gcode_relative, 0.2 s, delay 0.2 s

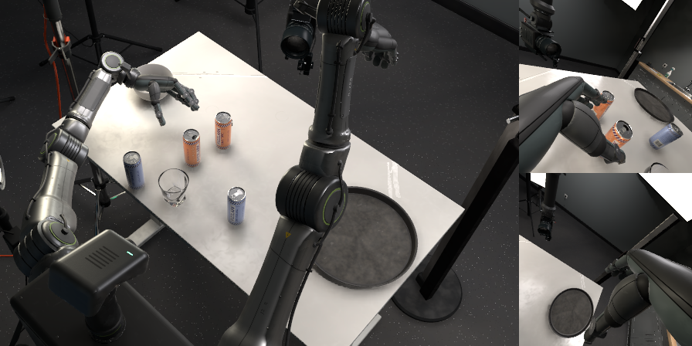R 710 -29 695, 0 0 -100, 100 0 0, 114, tips 18 -13 147, 25 124 148, 5 125 149, -15 125 145, -33 123 122. L 697 519 168, -17 -85 -50, -98 20 0, 102, tips 18 5 148, 25 -113 152, 5 -117 149, -15 -117 145, -33 -118 125. Camera -119 -461 1534, 48 37 -80, 67 -74 5

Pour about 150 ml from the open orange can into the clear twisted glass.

T2 G91 G1 X-4.6 Y-17.5 Z-22.7 A-0.1 B0.4 C-0.5 S88.2
T2 M100 (thumb) 0.1 -3.8 -0.1
T2 M100 (index) 0.0 4.1 0.2
T2 M100 (middle) 0.0 3.2 0.0
T2 M100 (ring) 0.0 4.2 0.0
T2 M100 (little) -0.2 2.3 1.1
